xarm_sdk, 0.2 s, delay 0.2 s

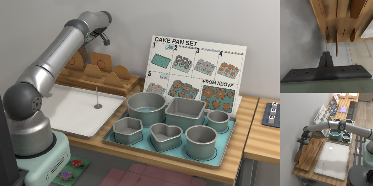R 802 222 1006, 19 68 -71, -98 17 -10, 1. Base. Camera -776 -733 1736, 81 33 -49, 37 -93 -3
arm.set_servo_cartesian([801.6, 222.0, 1005.5, -172.4, 44.1, -94.4])
arm.set_gripper_position(8)
base.move(0.0, 0.0, 0.0)

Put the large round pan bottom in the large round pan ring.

arm.set_servo_cartesian([796.1, 216.2, 1040.6, -170.4, 48.0, -94.4])
arm.set_gripper_position(2)
base.move(0.0, 0.1, 0.0)
